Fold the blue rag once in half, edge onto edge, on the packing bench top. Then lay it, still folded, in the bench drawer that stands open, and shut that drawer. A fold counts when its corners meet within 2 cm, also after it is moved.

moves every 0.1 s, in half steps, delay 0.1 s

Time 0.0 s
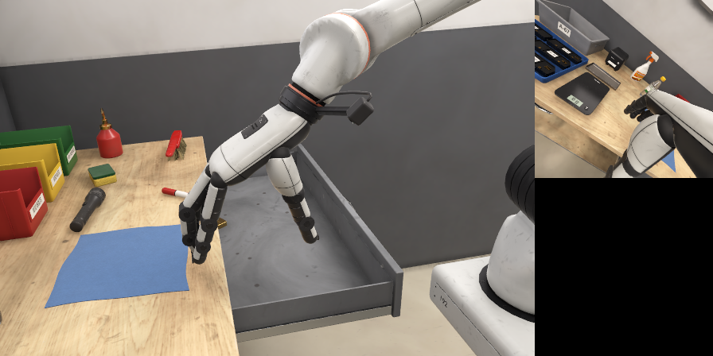C523 R491580385500600500402500481137t521485675i530648677m506649678r482650673l460647646e620482391

hold
Ri499500500m500497500
Ri497500500m500473498r500485502l500497502
Ri494500500m501438479r501441491l502469509
Ri493500499m502425446r502417458l509424494
Rm503448440r503433425l510416454
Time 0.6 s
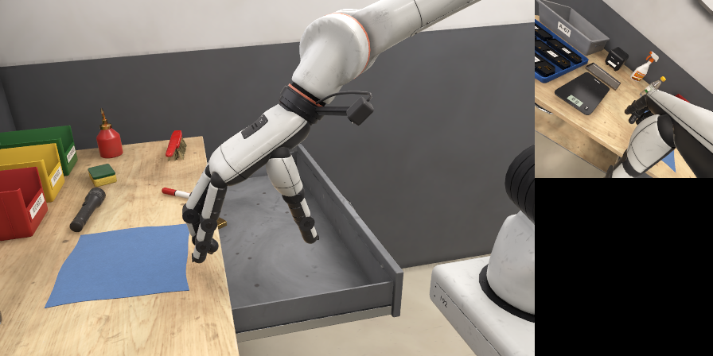C523 R491580385500600500402500481126t521485675i526648677m506614673r482623674l461636651e620482391

Rm502479459r502471437l506449436
Rm501496485l501487453
R500500500m500499491r501500493l500501482
Ri500503499r500501497l501501493
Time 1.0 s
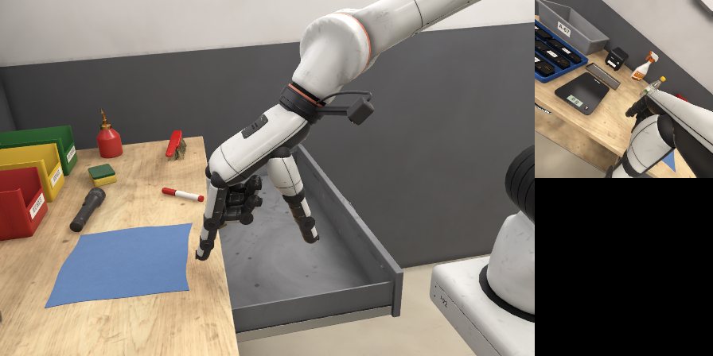C523 R491580385499600500402499481097t521484675i522643678m509562611r485556596l469554590e620482391

R489502522500506500500t500502501l501500497
R473504553500516500500t500501500i500501500l501501497
R463506575500520500500t500504501
R462508579500522500500t500505502i500497501m500500499r500500499l500501498
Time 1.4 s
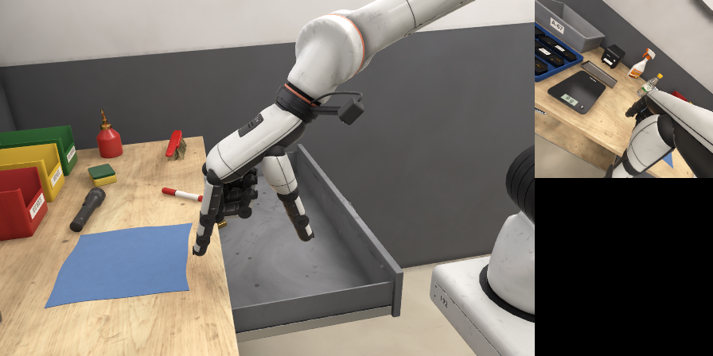C523 R488581390500600500401500487096t521485675i522643678m509562606r486557594l470555586e617482390

R462508579501524502500t500511503i500489503m500500496r500500497l500501497
R462508579502524501500t500503500i500498500m501500500r500499500l501500500
R462506579502524501500t500504501i500496501m500500499r501500500l501500499
R462506579502522501500t500497499i500504498m500500502r500500502l500500501
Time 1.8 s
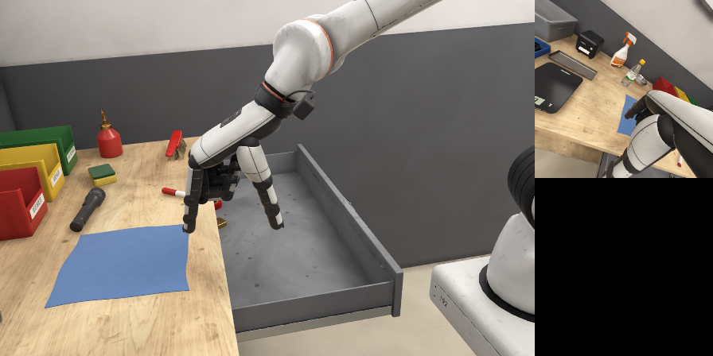C523 R479583407500600499400500504083t522494678i522636680m509562603r486557592l470556583e606481391

R462506581502524501500t500502499i500499499
R462508579502524501500t500501499l500500501
R463508577502522501500t500502499i500497499
R462508579504522501500t500504500i500496500
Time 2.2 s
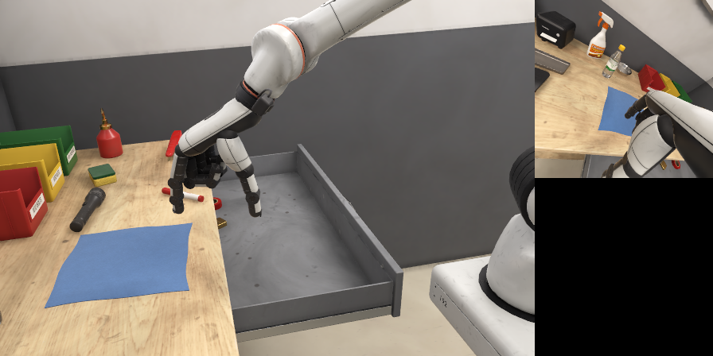C523 R470584424500600499402500521083t522495677i522637678m509562605r486557594l469556585e595481394

R462506579505524503500t500505500i500495500
R463506577503524503500t499505500i499496500
R473504559502518501500t499502500i499499500
Rt500506501i500493501m500500498r500500498l501500499
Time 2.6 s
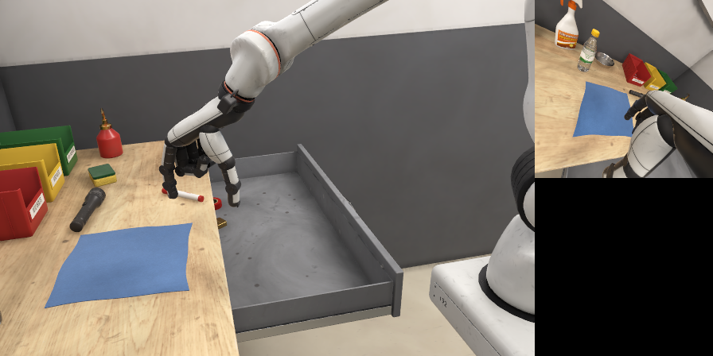C523 R462586441499600499407499537075t522500677i522631678m509562605r486557594l469556585e584483399

R499498504t500502500i500499500m500501500r501500500l501500500
Rt500504500i500496500m500500499r500500499l500500499
Rt500508500i500492500m500500496r500501496l500501497
Rt500498500i500502500m500500501r500500501l500500501
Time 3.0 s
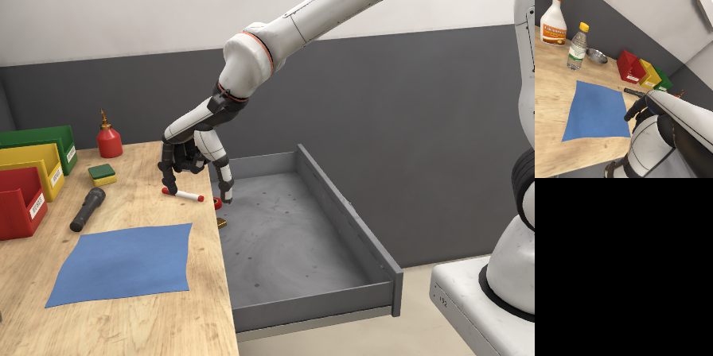C523 R460587445499600500408499540070t521504677i521628678m509562605r486557593l470556584e581483400

hold
R504496499m500500503l500500502
hold
Rl501500500
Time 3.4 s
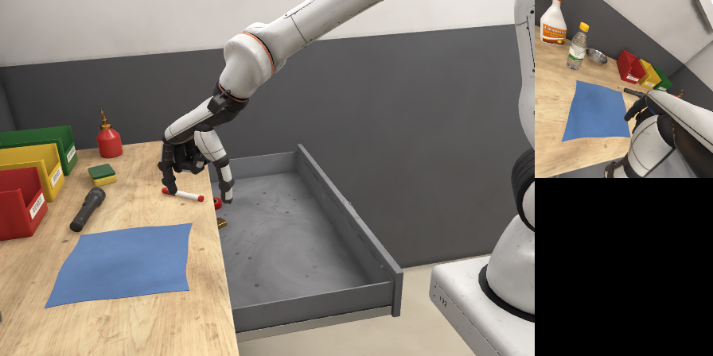C523 R460587445499600501408499540072t521503677i521629678m509562605r486557594l469556585e582483400

hold
hold
R471512494499486504500t500501500i500498500
R443524489496472509500r500500499
R431532490496466509500t501510501i501490501m500500497r499500497l500500497
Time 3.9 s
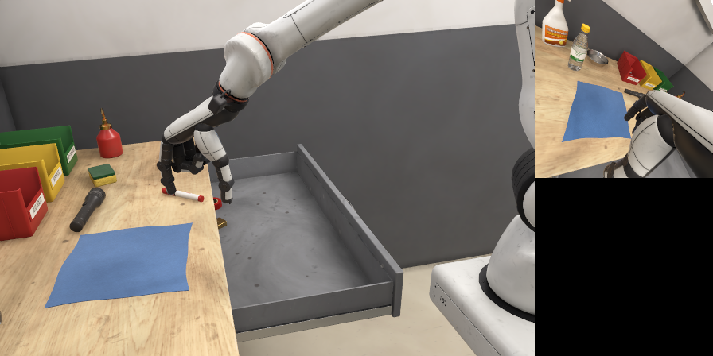C523 R458587444497600500407497537072t521503677i521629678m509562605r486557594l470556585e580483401

R433528492497468511500t500502500i500497500m500500501r499500500l500499500
R435526489497468511500t500501499i500498499m500500501r500500501l500500501
R433528490495466512500t500501499i500500499
R433530490495466512500i500497500
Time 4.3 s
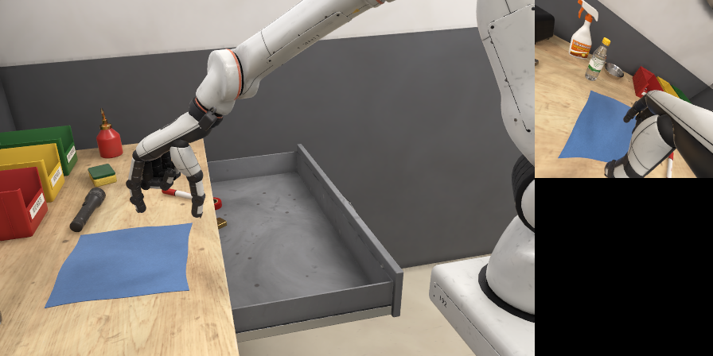C523 R443594442492600497401493512065t522507677i521624678m509562605r486557594l470555584e567489407

R435532489496466514500t500505500i500495500
R441536489496468514500t500505500i500495500
R448542492495468512500t500505500i500495500
R464552491494472510500t500504500i500495500
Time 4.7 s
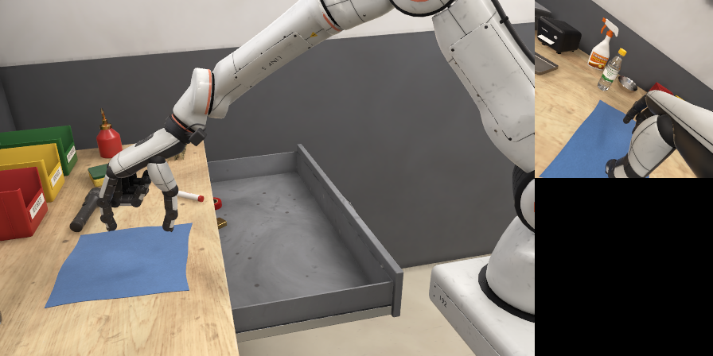C523 R428601439487599492402486487058t522512677i522619678m509562606r486557594l470556585e553498414

R481560493494476510500t500504500i500496500
R492558494494482508500t500504500
R499546498495488505500t500504500
R501534498t500505500i500494500m500500498r500500498l500500499
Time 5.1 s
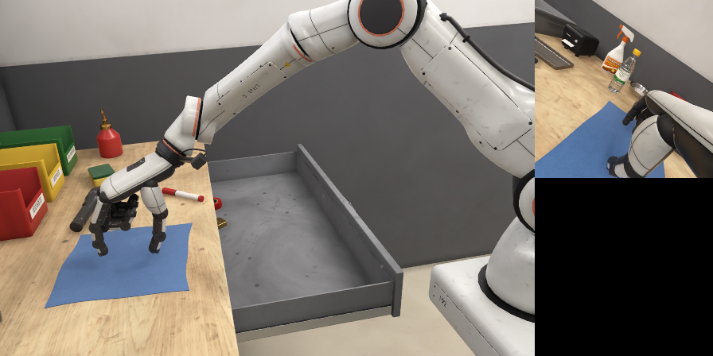C523 R422614437484598486407481470050t522517677i522614678m509562606r486557594l470556585e543508421

R503524497t500501500i500499500m500499500r499500500
R501512498t499500500m500500501
R501512498m500500501r500500501l501500500
hold
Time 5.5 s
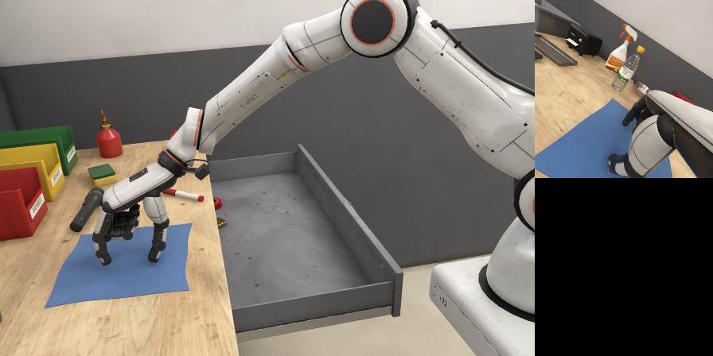C523 R422618437484598485408480468045t522520676i522612678m509561605r485557594l469556584e541511422

R503512497
R505512496
R521508492499498502500
R539504489
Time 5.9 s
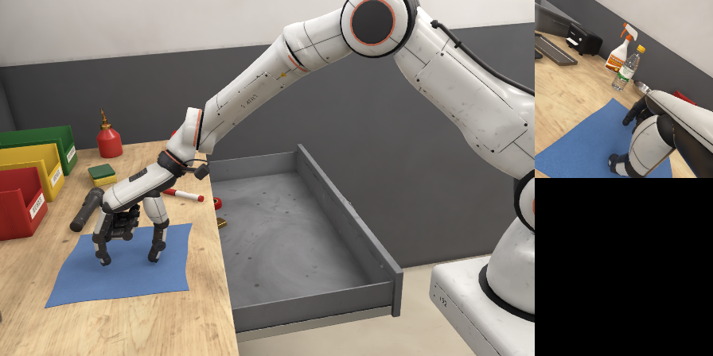C523 R423618437484598486407480468044t521522676i522612678m509562606r486557594l470556584e542511422

R557502488t501495501
R567502487
R571502488t501494501
R571502488
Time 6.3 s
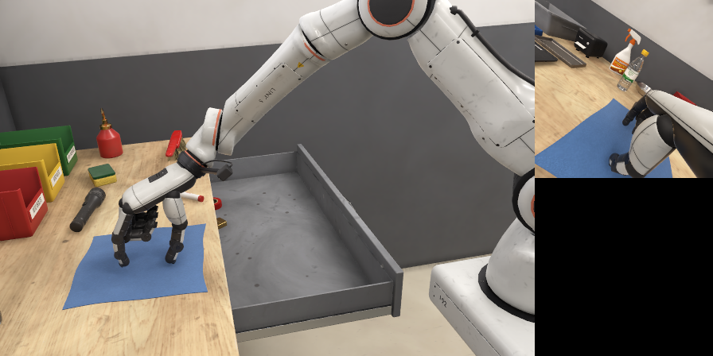C523 R436618435483597485408479467044t520522677i522612678m509562606r486557594l470556584e550503420

R567504487t502494500
R561504489
R540504493
R518504497t501495500
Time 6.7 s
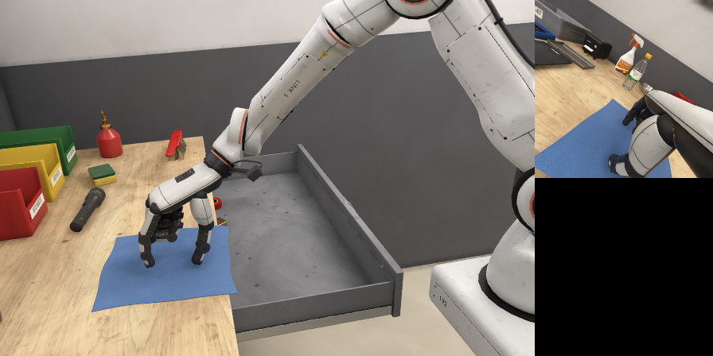C523 R447618433483597485408479467046t522520677i522612678m509562606r486557594l470556584e555498418

hold
R503504497
hold
hold
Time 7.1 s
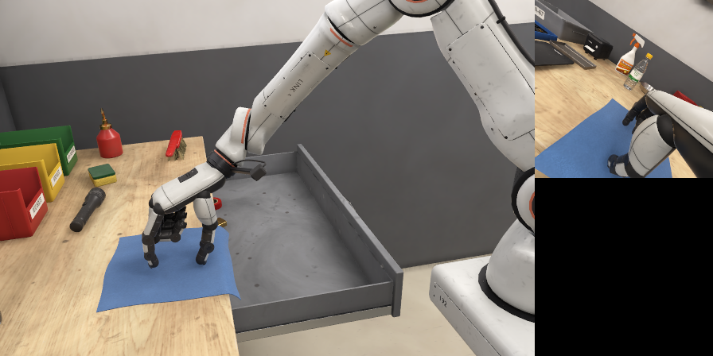C523 R448618433483597485408479467047t522519676i522612678m509562606r486557594l470556584e556497418

hold
Rt500497501
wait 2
R495504512t500497500
R489504522
R492504517
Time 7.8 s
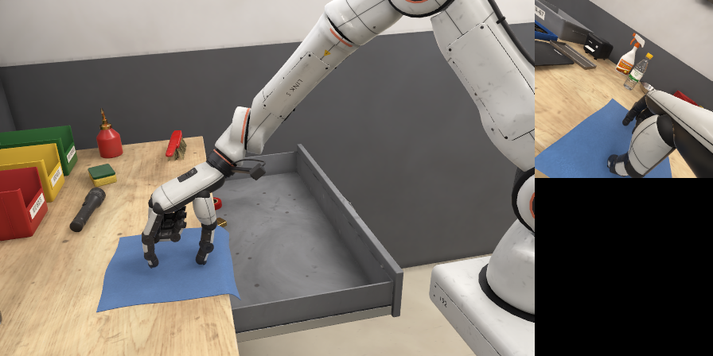C523 R447618434484598485408480467047t523519677i522612678m509562606r486557594l470556584e556498419

R498504507
Rt497499500
Rt497500500
hold
R502500501t496500499
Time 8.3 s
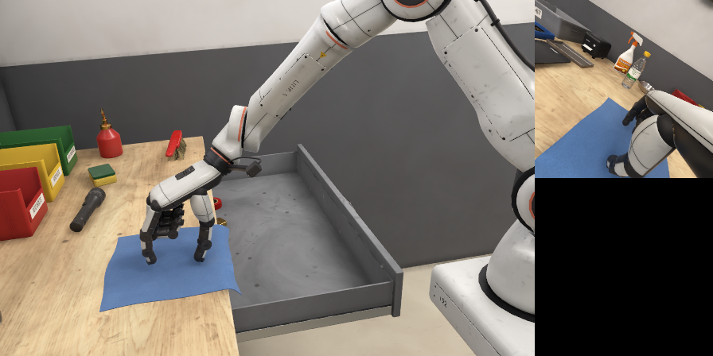C523 R446618436484598485408480467048t523518677i522612678m509562606r486557594l470556584e555499420

R505482503498504509500t496500499
R508462508496508514500
R523456529497510518500t501501500
R535468550499510519500
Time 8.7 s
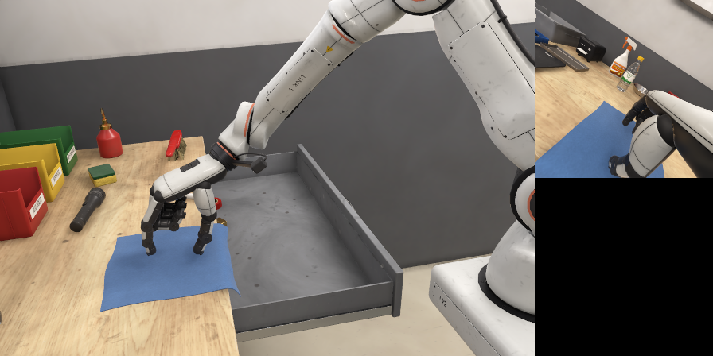C523 R447613438477596484408473471048t519518676i522612678m509562606r486557594l470556584e558497419

R546484568499510519500
R551494579500510516500
R552500583502510514500
R552502581502510514500
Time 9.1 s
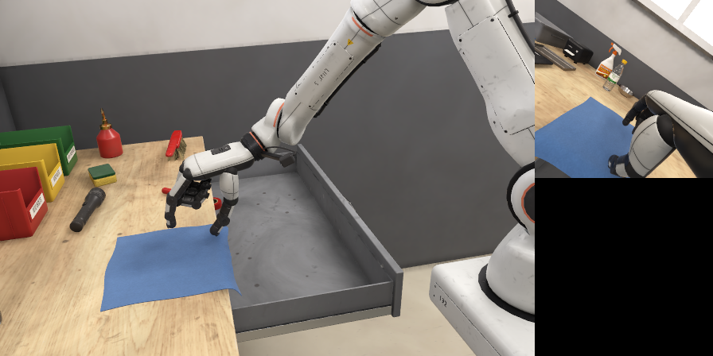C523 R457609456461591487411459479047t521519676i522612678m509562606r486557594l470556584e566495425

R553506579502508514500
R551512577502508514500
R536536554501506510500
R518562526499504504500
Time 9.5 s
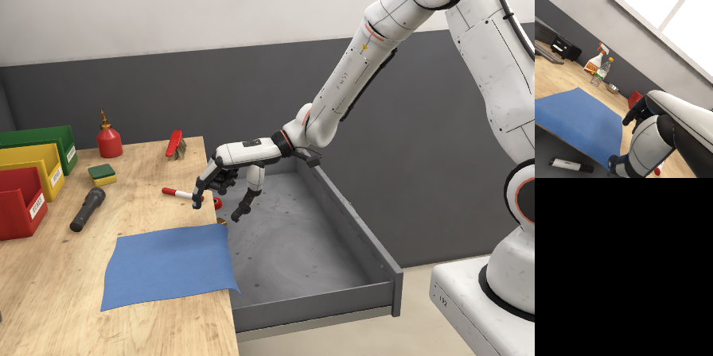C523 R466611472452587491414451484047t521519676i522612678m509562606r486557594l470556584e569497431

R498570507
R485562498t501501500
R471534492
R464506489t501503500i500497500
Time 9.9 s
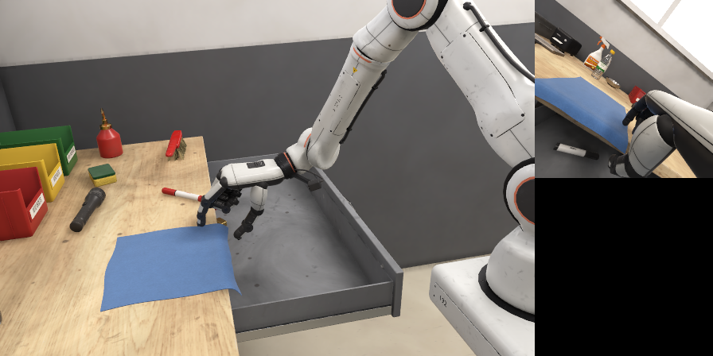C523 R464625473451587490415450485047t521519676i522612678m509562606r486557594l470556584e564504440

R475488492t500503500m500500499r500500499
R493482496t500506500i500495500m500500496r500500496l500500497
R504482499t500504500m500501500r500501500l500500501
R508484500i500497500m500500501r500500501l500500501
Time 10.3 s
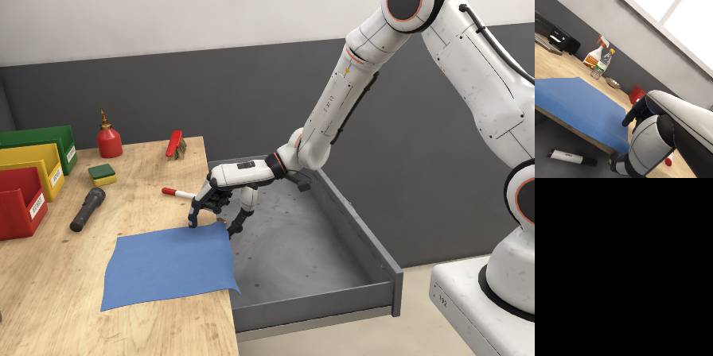C523 R460623472451587491415450485040t521524676i522608678m509562603r486557592l470556583e561505439

R508488500m500500502r500500502
R506490500t500504500i500495500
R506492498
R506494498t500505500i500495500
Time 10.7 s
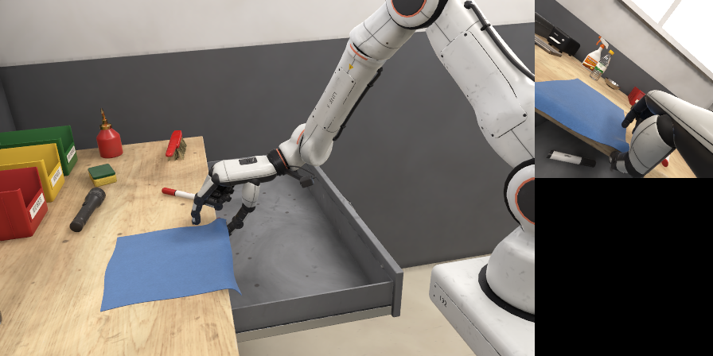C523 R461621473451587491415450485033t522528676i522603678m509562605r486557594l470556584e563503437

R506498498t500504500i500496500
R506500500t500504500i500495500
R508500500t500503500i499495500
Rt500503500i499495500
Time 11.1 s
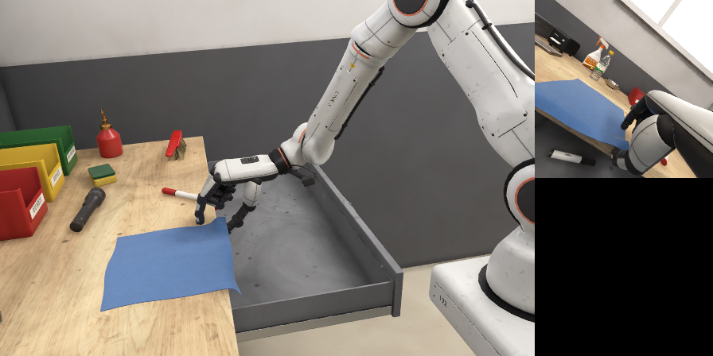C523 R462621473451587491415450485026t521533676i522598678m509562605r486557594l470556584e564503438

R506498498t500503501i500495500
R506498498t500506501i500494500
R508498500t500504500
R508500500t500506500i500495500
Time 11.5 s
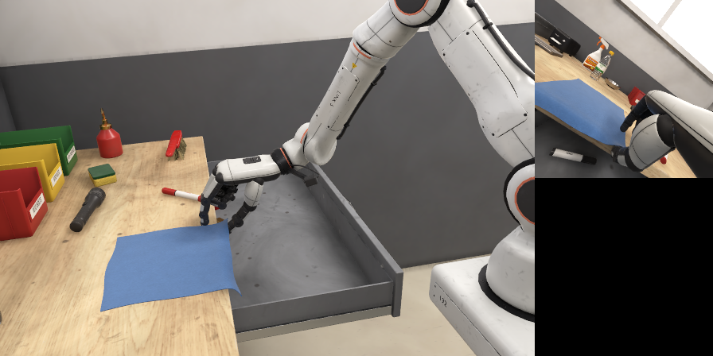C523 R463621473451587491415450485019t522537677i522593678m509562605r486557594l470556584e564503438

R506500500t500506500
R506498498i500495500
R506498498t500506500
R506498500t500504499i501495499
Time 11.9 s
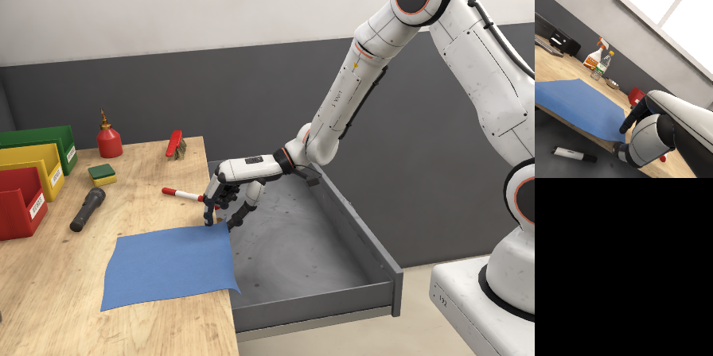C523 R464621473451587491415450485010t522544677i522587679m509562605r486557594l470556584e564503438

R506500500t500507498i501492498m500500496r500500496l501501497
R508500500t499505500i500495500m500500501r499500500l501500500
Rr500500501
R506498498t500502501i500498501m500500502l500499502
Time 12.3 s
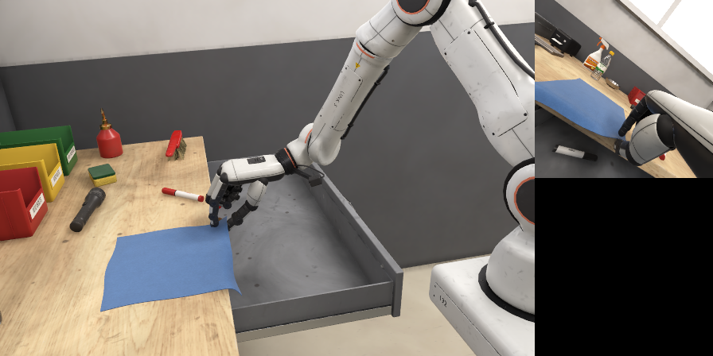C523 R466621474451587491415450485000t521551677i523581678m509562605r486557593l470556584e565503438

R508498498t500505500i500495500
Rt500506500i501494500
R504500499t500506500i501494500
Rt500505500i501494499
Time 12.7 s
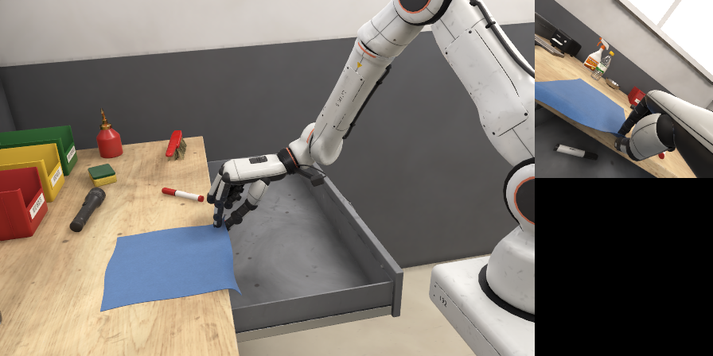C523 R466621474451587491415450485000t521555677i523577679m509562605r486557594l470555585e565502438

Rt500507499i501493498
Rt500505499i500495499
Rt500509497i501491497m500500498r500500498l500501498
Rt501511497i502488497m500499495r500500496l501501496
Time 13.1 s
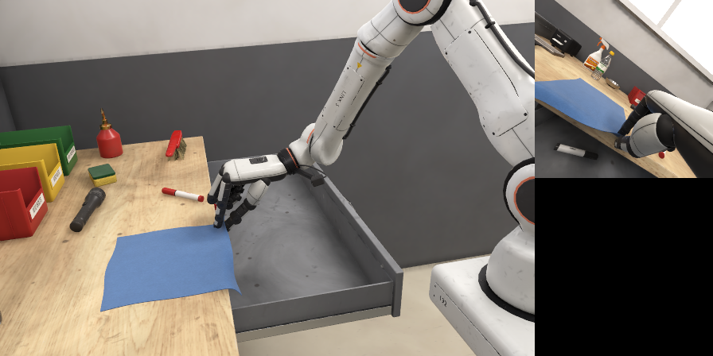C523 R467621474451587491415450485000t521555678i523576679m509562605r486557594l470555585e565502438

Rr500500496
Rm500500495r500500496l501501496
Rm500500495r500500496l501501497
Rm500500496r500500496l500501497
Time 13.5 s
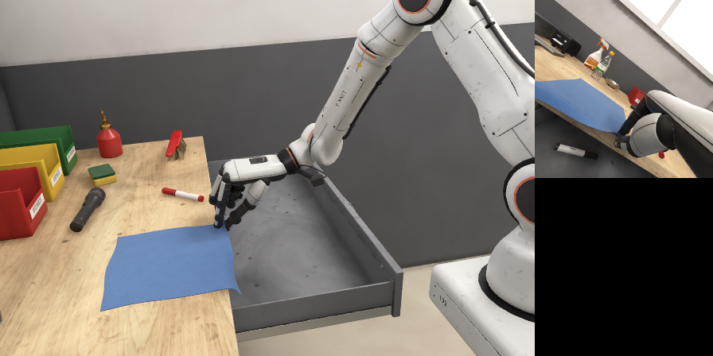C523 R467621474451587491415450485000t522557678i523576679m509561599r486557588l470557579e565502438

Rm500500496r500501496l500501497
R501496498m500501496l500501497
R489482484509498493500r499501497l500501497
R473462464520494484500m500502498r499502498
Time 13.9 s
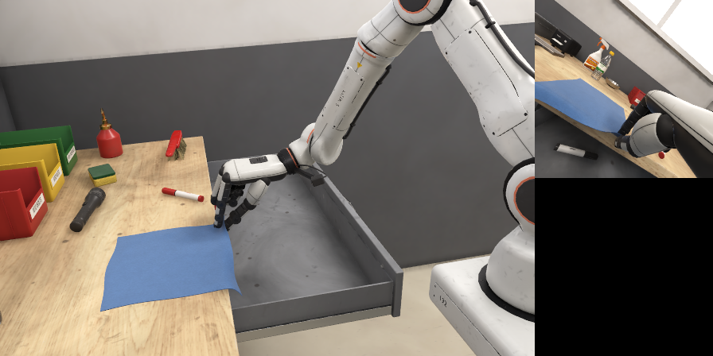C523 R466621473452587491414451485000t522557678i523576679m509562593r486558584l470558575e565502438

R461446449527492478500
R461444449527492476500r500502499
R451452449524494475500
R440466448522498475500
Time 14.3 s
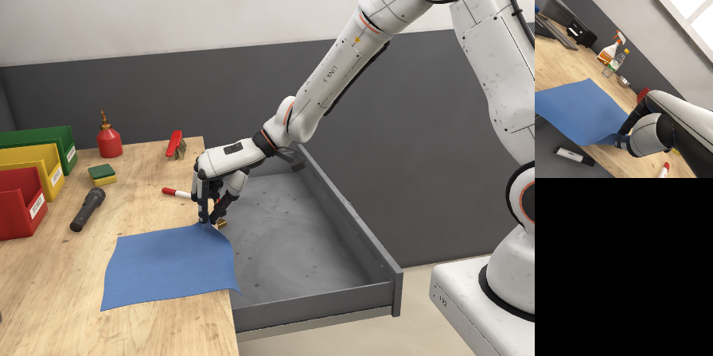C523 R459611464466594506409469472000t521557678i523577679m509564592r486560582l469559574e567494424

R428476443515502481500
R427480439507504488500
R430478436501502496500
R433470438497498503500
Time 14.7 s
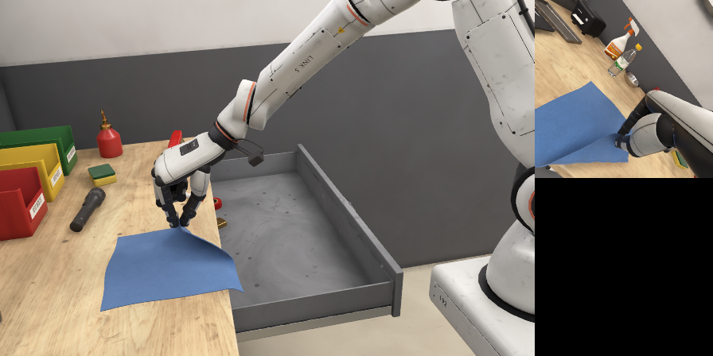C523 R444607452480597515406485471000t521557678i523577679m509564592r486560582l469559574e563492415

R429468462498500501500
R414474491503504495500
R408480511504508491500
R405480516503508489500
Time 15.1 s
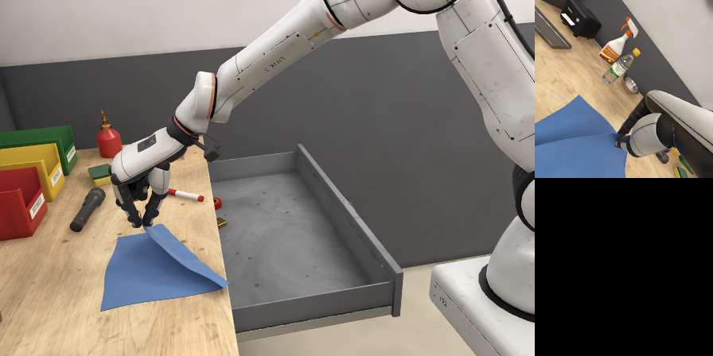C523 R427601446483597516405488472000t521557678i523577679m509564592r486560582l469559574e556496412

R418492525503510489500
R445518540501512489500
R472544556497514488500
R494562568495514489500
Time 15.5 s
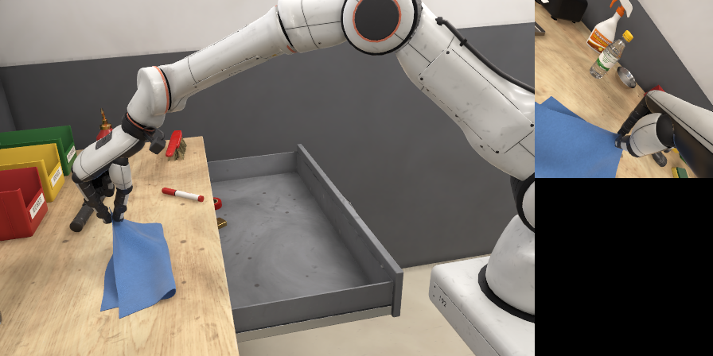C523 R411602452494598518402498480000t521557678i523577679m509564592r486560582l469559574e541509416

R504570565489510489500
R502564553480500489500
R500546535479496493500
R500520515
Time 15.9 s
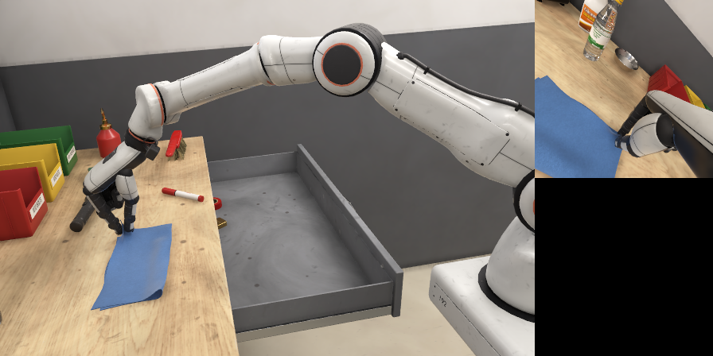C523 R411617465505600507402506483000t521557678i523577679m509564592r486560582l469559574e532525425

hold
hold
hold
hold
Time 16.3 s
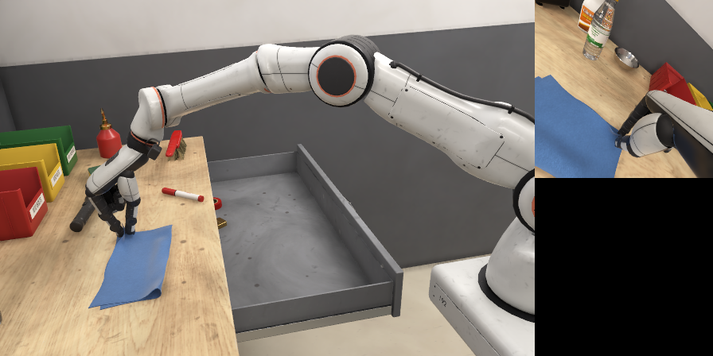C523 R411618465505600504402505483000t521557678i523577679m509564592r486560582l469559574e530530428

R499498498500498500500
R498498499t500507497i501490497m500499502r500499502l501499502
R498498499500500500500t500499499i500499499m500500503r500498506l500500504
R495498497t500500499i500498499m500500508r500496507l501496507
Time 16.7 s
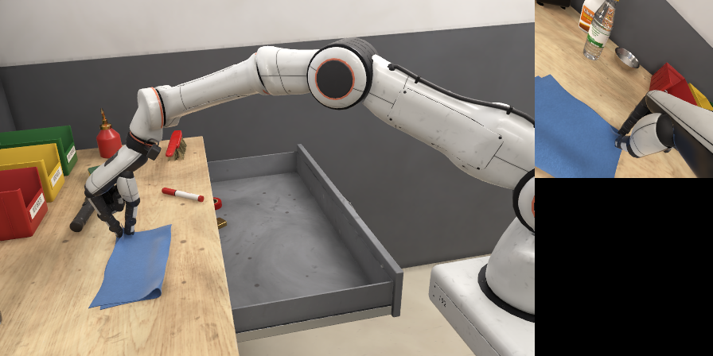C523 R410618465505600504402505482000t521556677i523577679m509563593r486559583l470558575e530531428

R495498497t500495499i499509500m500499506r500498509l501498508
R497498497t500498500i500502499m500500504
R497494497t500493500i499506499m500500503r500500503l500500503
R499490496499502502500t500498500i500501499m500500503r500501501
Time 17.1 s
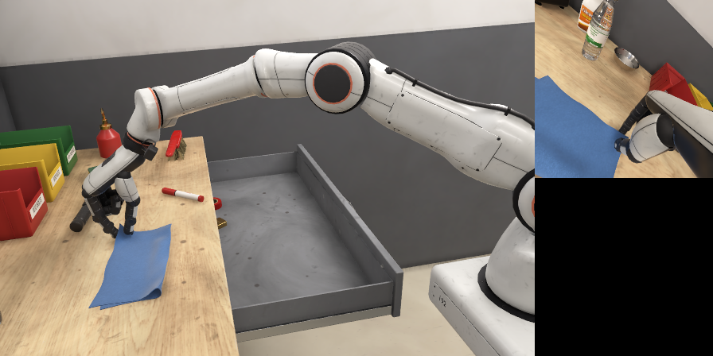C523 R409618465505600504402505482000t521553677i523581678m509563600r486557593l470556584e529533428

R507476494497504505500t500493500i499507500m500500503
R515464487496508507500t500498500i499503500m500500502
R521464471494508508500t500493500i499507500m500499502
R522476452492506508500t501498500i500503500
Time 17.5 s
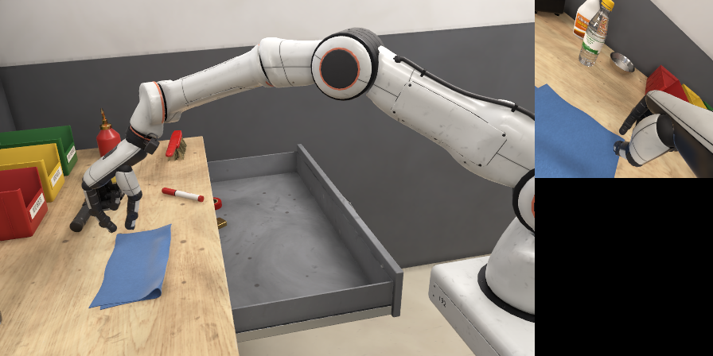C523 R410613463501600501401501487006t521547677i522586678m509563604r486557593l470555584e531527427

R520488432492504508500t500493500i499507500
R523494419491504507500t500497500i499503500
R524498416491504507500t500493500i499507500
R524498414491504507500t501498500i500503500
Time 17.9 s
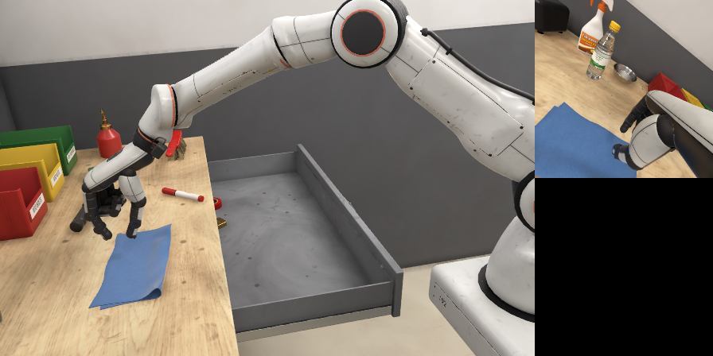C523 R414611448495600495401494490014t521541677i521591678m509562605r486557593l470555584e538514421

R524498416491504507500t500493500i500507500
R522498417490504509500t500498500i500502500
R522498417490502509500t500493500i500507500
R523500419491502507500t500497500i499503500
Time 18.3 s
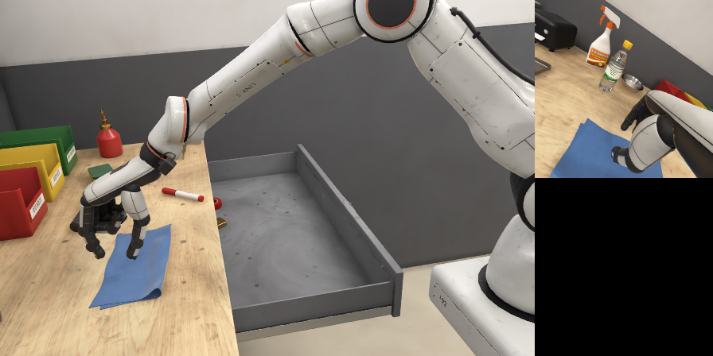C523 R419611429488599489401487494023t521536677i522597678m509562605r486557593l470555584e544505413

R525506425491504507500t500493500i499507500
R529514440493504504500t500498500i500502500
R535520468t500493500i500507500
R537520492t500498500i500502500
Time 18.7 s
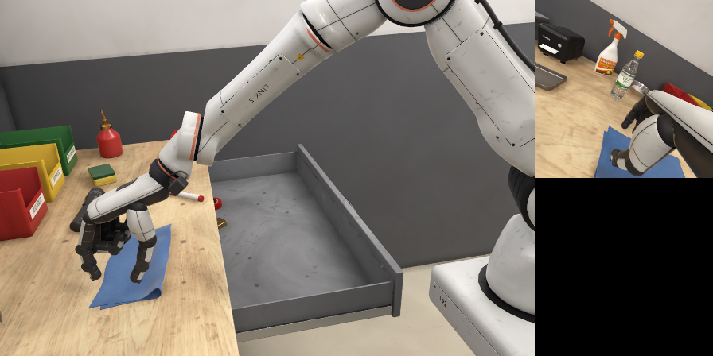C523 R424613415484597485401483497031t521530677i521603678m509562605r486557593l470555584e549499407

R540516503498498501500t500493500i500506500
R541510505t500498500i500502500
R539506506t500494500i500505500
R533500505t500498500i500502500
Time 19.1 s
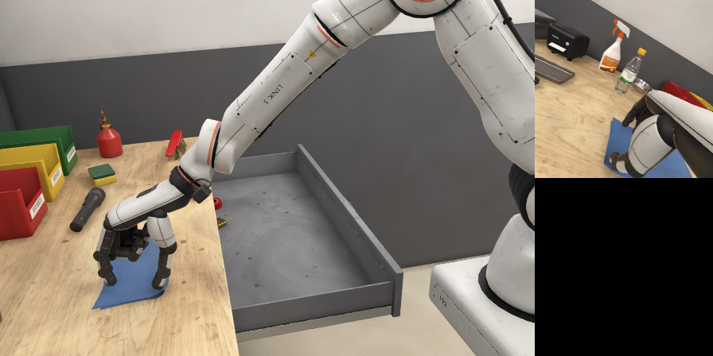C523 R432616415483597484402482497040t521525677i521609678m509562605r486557593l470555584e552497407

R510482507500502500500t500496500i500504500
R482468511
R449468518499504498500
R428480524499508498500
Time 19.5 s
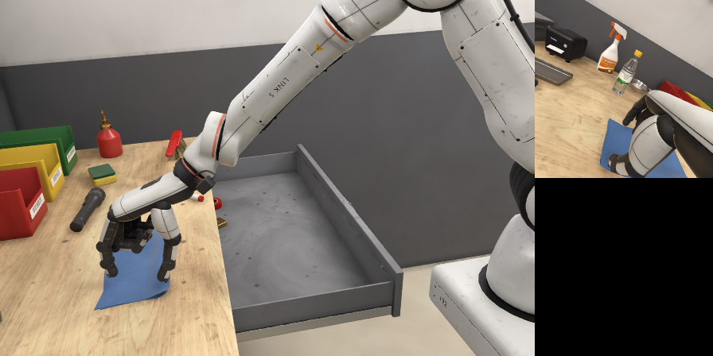C523 R432612418483597484402482498046t521520677i521613678m509562605r486557593l470555584e555495407

R416486528500508500500
R422486526501508502500
R451488518
hold
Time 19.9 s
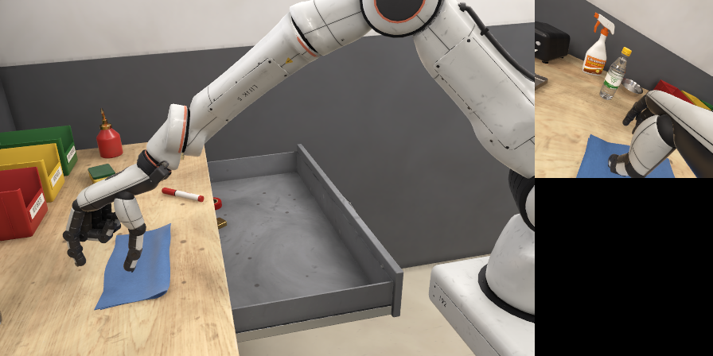C523 R414610423483597485401484504046t521520677i521613678m509562605r486557594l470555584e544503410

hold
hold
R509520495
R517542495
